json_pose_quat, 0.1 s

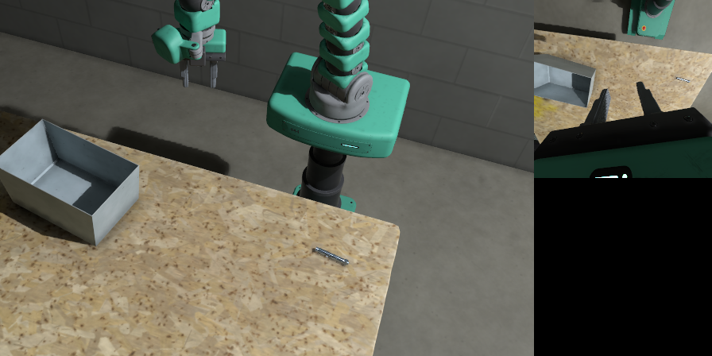R 423 -255 382, 0 -1 -100, -34 94 -1, 47. Camera 1334 145 1253, -62 -16 -77, -31 95 5
{"arm": {"position": [0.423, -0.255, 0.382], "rotation": [0.003, 0.174, -0.985, 0.004], "gripper": 0.047}}

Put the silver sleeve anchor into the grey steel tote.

{"arm": {"position": [0.436, -0.215, 0.368], "rotation": [0.001, 0.234, -0.972, 0.000]}}
